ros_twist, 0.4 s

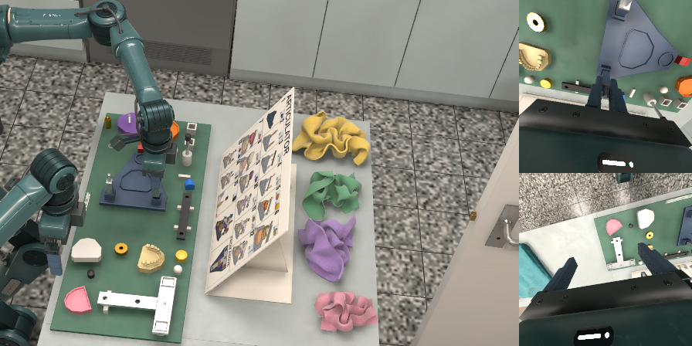R 373 -321 263, 0 0 -100, 0 100 0, 110. L 503 -1 100, 0 0 -100, -1 100 0, 13. Base. Camera 672 -1226 1543, 4 66 -75, 99 6 10

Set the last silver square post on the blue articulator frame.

right_twist: {linear: {x: 0.000, y: 0.000, z: 0.000}, angular: {x: 0.00, y: 0.00, z: 0.00}}
right_gripper: {position: 0.110}
left_twist: {linear: {x: 0.000, y: -0.001, z: -0.017}, angular: {x: 0.00, y: 0.00, z: 0.00}}
left_gripper: {position: 0.000}
cmd_vel: {linear: {x: 0.000, y: 0.000}, angular: {z: 0.000}}
